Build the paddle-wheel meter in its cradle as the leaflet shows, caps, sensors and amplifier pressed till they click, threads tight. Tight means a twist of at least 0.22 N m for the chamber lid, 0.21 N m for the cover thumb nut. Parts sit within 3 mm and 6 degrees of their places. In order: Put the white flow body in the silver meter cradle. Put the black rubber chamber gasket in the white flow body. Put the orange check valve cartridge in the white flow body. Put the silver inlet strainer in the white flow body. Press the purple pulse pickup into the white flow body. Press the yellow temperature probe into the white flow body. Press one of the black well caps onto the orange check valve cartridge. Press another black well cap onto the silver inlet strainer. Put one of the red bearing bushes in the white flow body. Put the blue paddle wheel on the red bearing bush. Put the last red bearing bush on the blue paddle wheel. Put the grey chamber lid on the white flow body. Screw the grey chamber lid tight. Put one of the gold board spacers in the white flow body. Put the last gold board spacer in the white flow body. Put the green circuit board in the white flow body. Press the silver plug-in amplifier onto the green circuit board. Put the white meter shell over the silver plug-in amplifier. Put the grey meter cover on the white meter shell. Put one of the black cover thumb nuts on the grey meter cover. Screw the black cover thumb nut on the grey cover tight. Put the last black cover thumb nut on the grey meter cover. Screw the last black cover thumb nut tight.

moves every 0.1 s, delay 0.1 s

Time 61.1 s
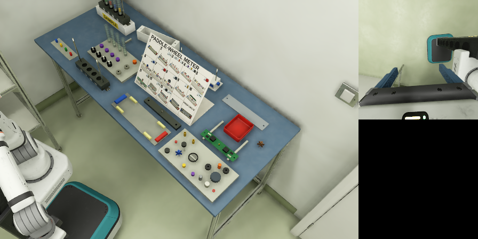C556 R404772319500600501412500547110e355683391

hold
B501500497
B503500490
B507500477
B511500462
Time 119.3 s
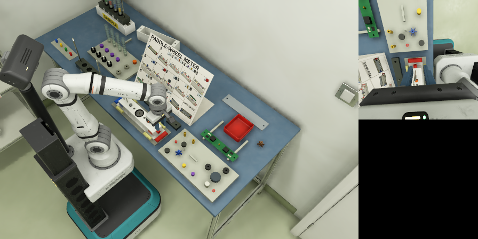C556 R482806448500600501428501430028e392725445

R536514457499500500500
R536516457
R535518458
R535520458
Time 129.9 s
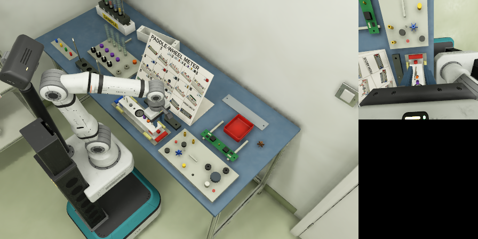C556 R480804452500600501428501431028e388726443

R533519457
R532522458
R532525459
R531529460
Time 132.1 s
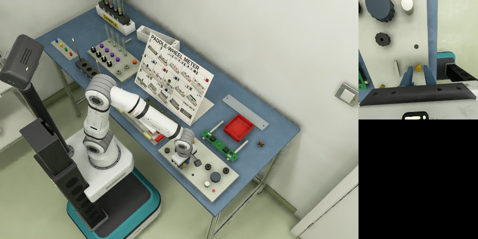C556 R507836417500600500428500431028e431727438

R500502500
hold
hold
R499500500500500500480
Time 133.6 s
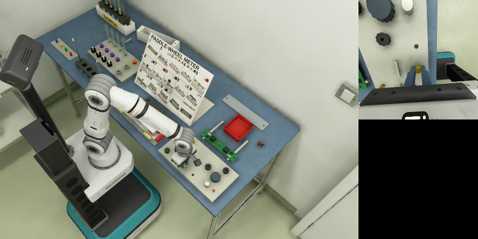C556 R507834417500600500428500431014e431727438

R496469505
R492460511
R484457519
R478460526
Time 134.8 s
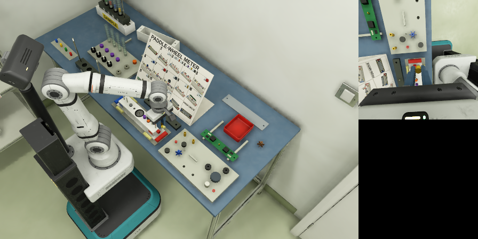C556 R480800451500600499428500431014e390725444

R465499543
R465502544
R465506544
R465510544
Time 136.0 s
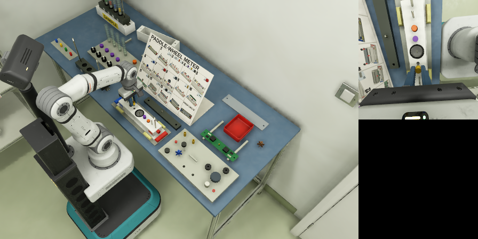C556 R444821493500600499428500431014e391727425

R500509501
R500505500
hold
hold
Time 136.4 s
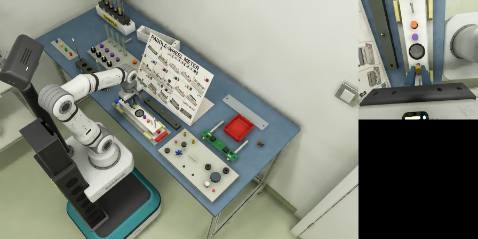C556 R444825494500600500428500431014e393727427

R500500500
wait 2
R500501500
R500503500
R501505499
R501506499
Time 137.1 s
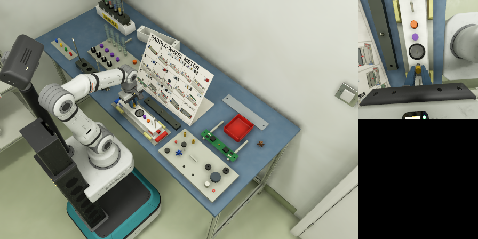C556 R444826494500600500428500431014e393727427

R501506499
R500506500
R500506500
R500506500
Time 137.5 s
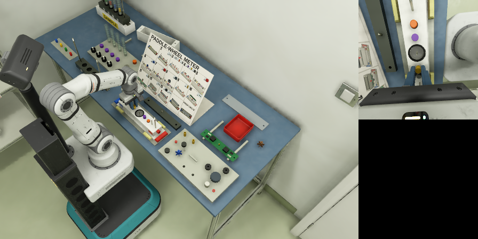C556 R444828493500600500428500431014e394726428

R500506500
R500505500
R500504500
hold
hold
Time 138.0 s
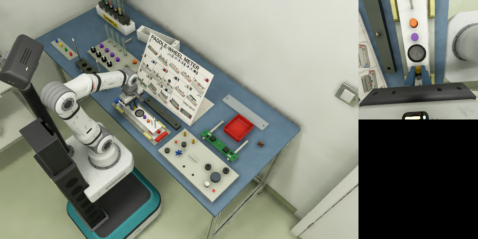C556 R444830493500600500428500431014e395726429

R500501500
R500499500
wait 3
R500499500500500500514
R500500500500500500508
hold
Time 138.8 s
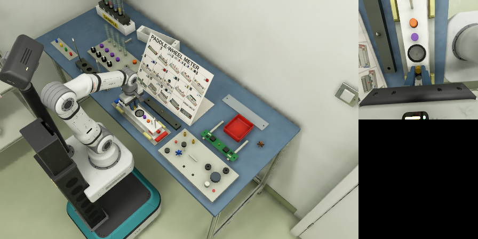C556 R444830493500600500428500431018e395726429

hold
hold
hold
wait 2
R500492500
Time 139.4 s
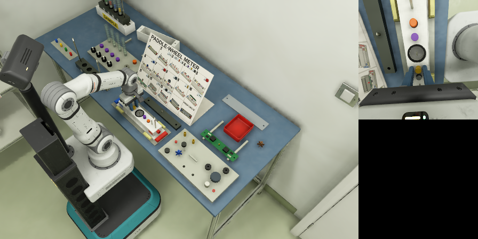C556 R444830493500600500428500431022e395726429

R501482498
R506470491
R513462483500500500514
R521462473
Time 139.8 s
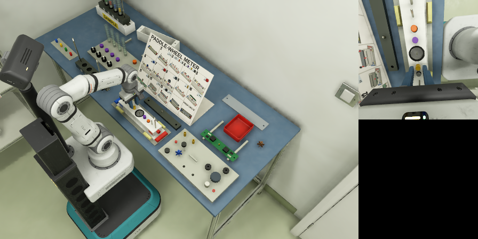C556 R446821491500600500428500431022e391727426

R526466465
R530473459
R532478456
R533484455
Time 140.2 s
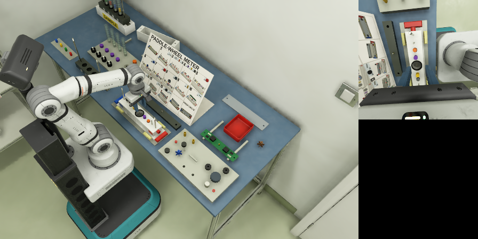C556 R457808477500600501428501431036e381729427

R534489454
R535496453
R535502453
R534511454
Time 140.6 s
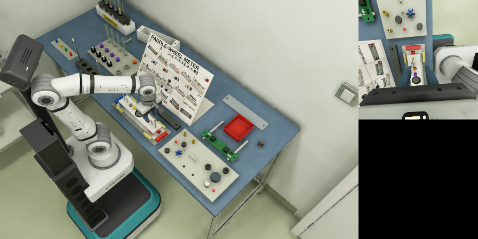C556 R471804458500600501428501431036e380728439

R533519456
R529531461
R524540468
R516544478
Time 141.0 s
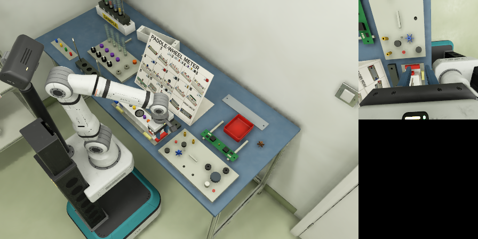C556 R483813442500600501428501431036e393725446

R510542487
R505532494
R502521498
R500511499
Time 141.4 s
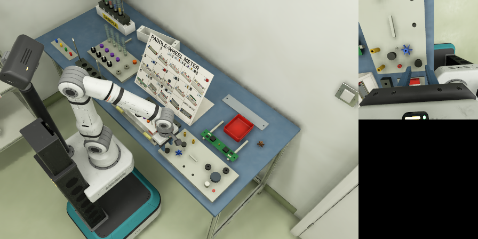C556 R487828437500600501428500431036e406724445

R500506500
hold
hold
hold
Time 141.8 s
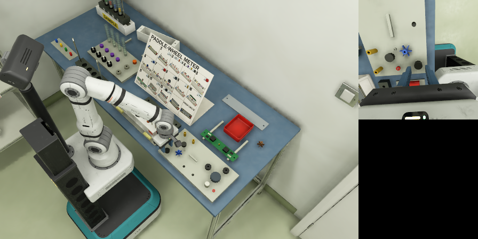C556 R487830437500600500428500431036e408724445

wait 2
R500504500
R500509500
R501514500
R501515500
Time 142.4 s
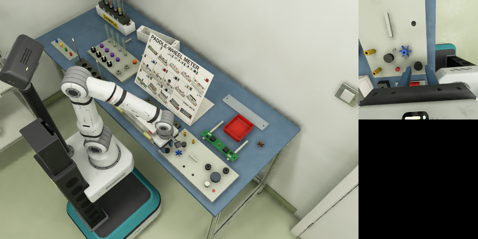C556 R487833437500600500428500431036e409724445

R500511500
R499506500
hold
hold
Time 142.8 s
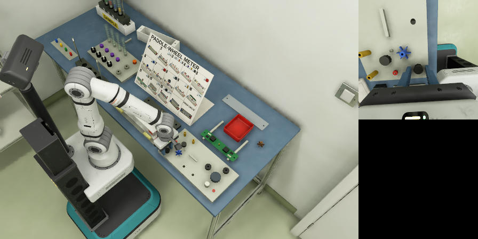C556 R487837437500600500428500431036e412724445

hold
R500499500500500500479
hold
hold
hold
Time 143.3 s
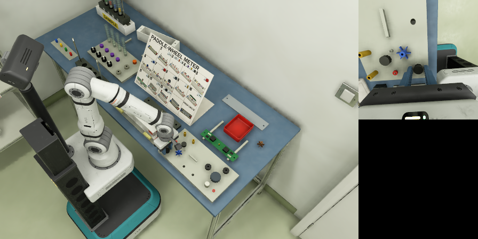C556 R487837437500600500428500431026e412724445

hold
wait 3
R500494500
R500485501
R497472504
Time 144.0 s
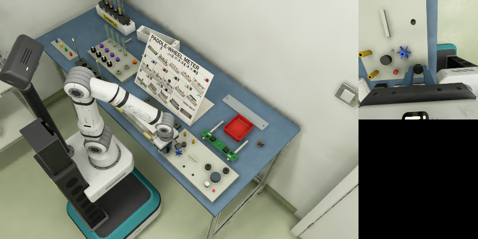C556 R487835437500600500428500431024e411724445

R494461509
R489454516
R486454523
R482457529500500501500
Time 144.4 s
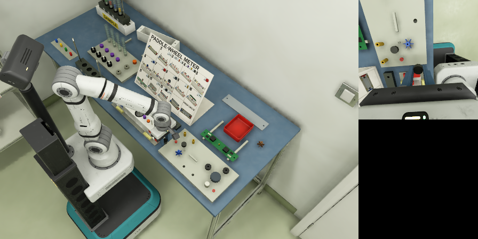C556 R484819442501600500428500431024e400724446

R479462534
R476468538
R474477541
R473492543
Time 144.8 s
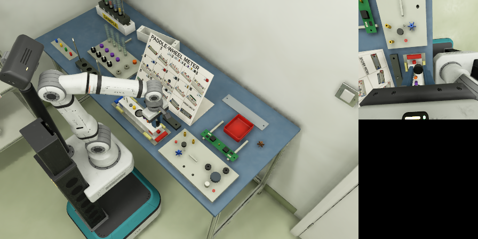C556 R475804456500600499428500431024e386726443

R474508543
R478527536
R484541526
R491545516
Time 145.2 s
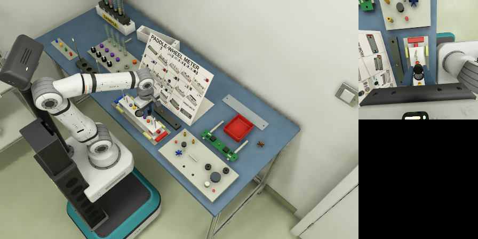C556 R465810471500600499428499431024e383728435

R496541508
R498530503
R499519501
R500509500
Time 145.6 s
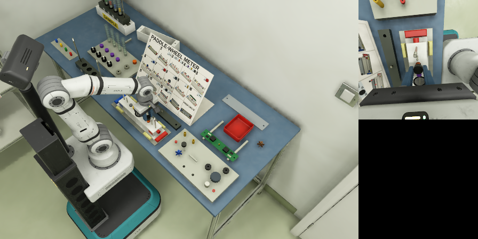C556 R463824474500600500428499431024e388726436

R500505500
hold
hold
hold
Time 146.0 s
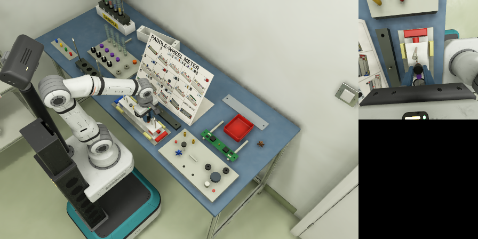C556 R463826474500600500428500431024e389726436

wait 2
R500501500
R500503500
R500505501
R500506501
R500506500
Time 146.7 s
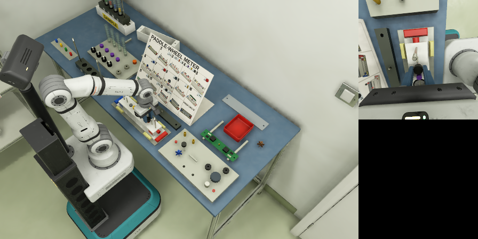C556 R463828475500600500428500431024e390726436

R500506500
R500506500
R500504500
hold
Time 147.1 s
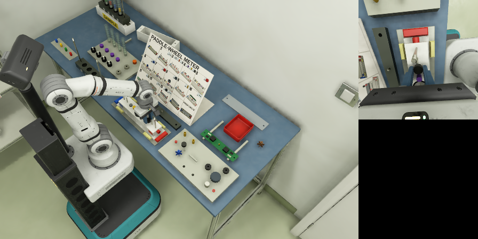C556 R463830475500600500428500431024e391725437

hold
R500505500
R500506500
R500506500
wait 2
R500502500
R500499500
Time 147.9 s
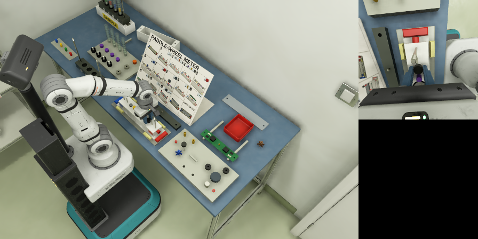C556 R463830475500600500428500431024e391725437

R500498500
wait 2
R500499500500500500514
R500500500500500500508
hold
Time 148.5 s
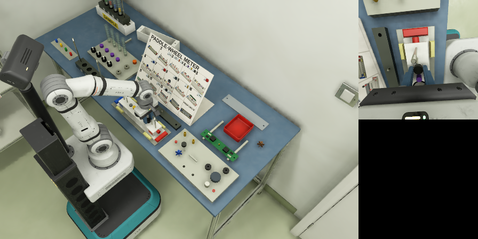C556 R463830475500600500428500431029e391726437

hold
R500500500
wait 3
R500492500
R500482500
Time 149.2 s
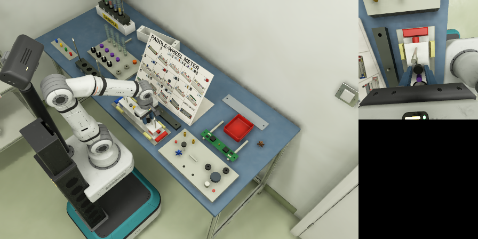C556 R463830475500600500428500431032e391726437

R502467499
R505456496500500500505
R512451491
R520455486
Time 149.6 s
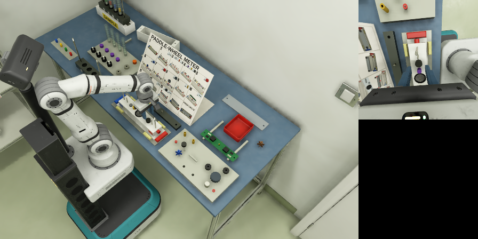C556 R464815474500600500428500431037e386727435

R532467479
R540482473
R545499469
R545512469
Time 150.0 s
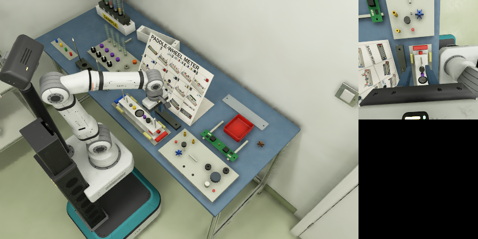C556 R478803465500600500428500431037e389726440

R544522470
R542528472
R539534474
R535537476
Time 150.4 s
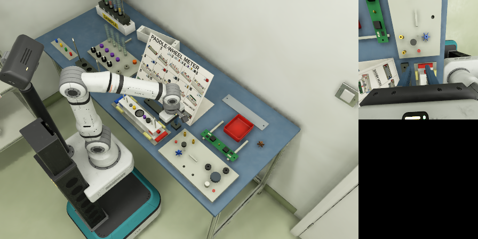C556 R495812453499600500428500431037e406724445

R528538480
R521535485
R513527491
R507517496
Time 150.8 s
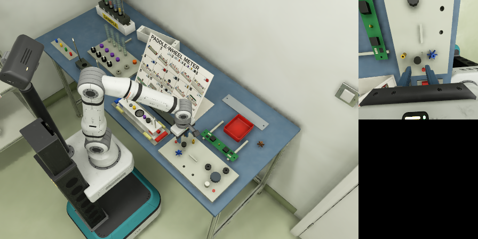C556 R506826446499600500428500431037e422725445

R502509499
R500505499
R500503500
hold
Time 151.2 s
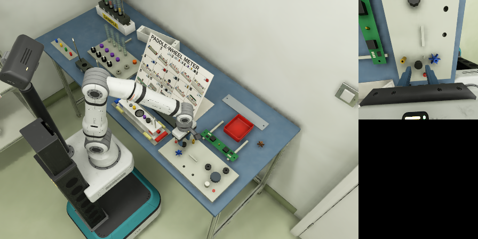C556 R507830445500600500428500431037e426726445

hold
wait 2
R500504500
R500509500
R500514500
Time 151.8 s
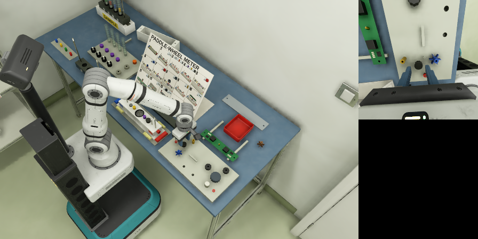C556 R507831445500600500428500431037e426726445

R500515500
R500511500
R500506500
hold
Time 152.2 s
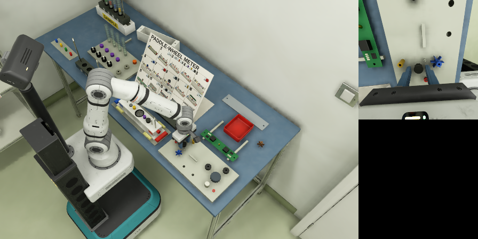C556 R507836445500600500428500431037e429726445

hold
R500500500500500500479
hold
hold
hold
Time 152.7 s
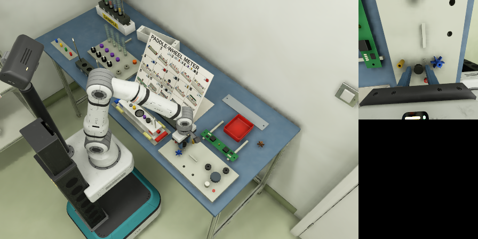C556 R507837445500600500428500431033e430726445

hold
hold
hold
R500500500500500500490
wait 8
R500493500
R499485500
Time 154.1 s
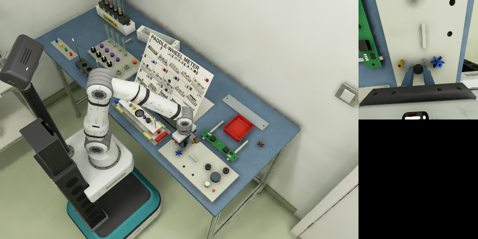C556 R507837445500600500428500431023e430727445

R496471502
R492460505
R486454511
R479455517
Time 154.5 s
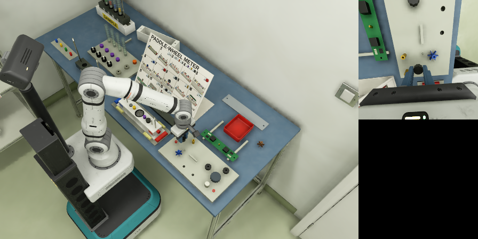C556 R505824447500600500428500431023e423725445

R472460523500500500500
R466466527
R462473530
R460479532
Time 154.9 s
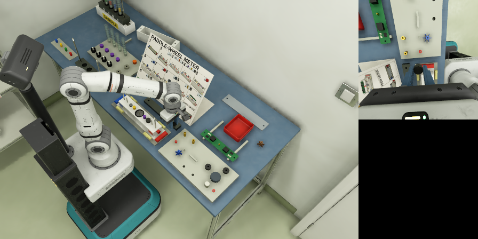C556 R493808456501600499428500431023e406724445

R458486534
R457491535
R456496535
R457500535
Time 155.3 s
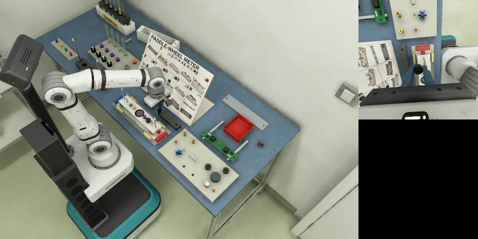C556 R476802470501600499428500431023e391725440

R456504535
R457509535
R458514534
R459520534
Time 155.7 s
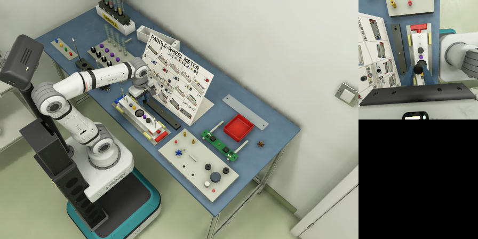C556 R458804484501600499428500431023e385728430

R462526532
R466532528
R474536521
R482535514
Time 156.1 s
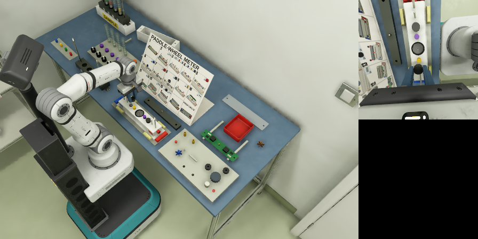C556 R443815496501600499428500431023e391728424

R491527508
R497518504501500500500
R499510501
R500506500
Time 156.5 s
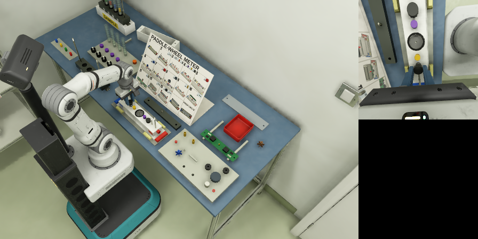C556 R439825499500600500428500431023e396726427

hold
hold
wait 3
R500501500
R500503500
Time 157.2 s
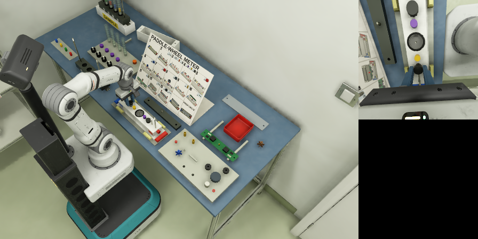C556 R439826499500600500428500431023e396726427

R500505500
R500506500
R500506500
R500506500
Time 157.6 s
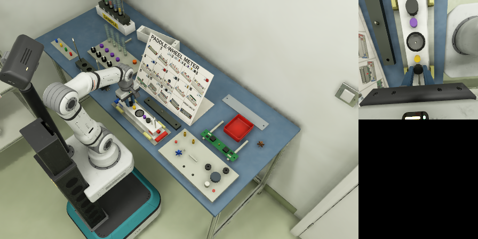C556 R439829498500600500428500431023e397726428

R500506500
R500505500
hold
hold
